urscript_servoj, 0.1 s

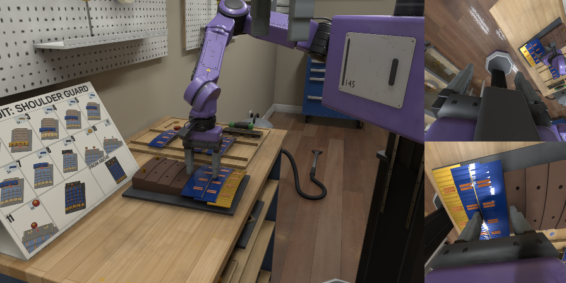R joints 111 36 47 103 83 68 -12, 485 -171 58, 0 0 -100, 78 -62 0, 62. L joints 165 7 22 84 20 -102 53, 485 157 434, 0 0 -100, 0 -100 0, 94. Torso joints 736. Base. Camera 762 610 462, -34 -87 -36, -93 36 1
servoj([1.9323, 0.6231, 0.8280, 1.8049, 1.4473, 1.1854, -0.2148]) # right
rq_move(87) # right
servoj([2.8882, 0.1294, 0.3864, 1.4723, 0.3433, -1.7858, 0.9252]) # left
rq_move(0) # left
set_torso([0.736])
set_base([0.000, 0.000, 0.0000])

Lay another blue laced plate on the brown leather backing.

servoj([1.9867, 0.6791, 0.8138, 1.8311, 1.4580, 1.2196, -0.2714]) # right
set_base([0.000, 0.000, -0.0005])
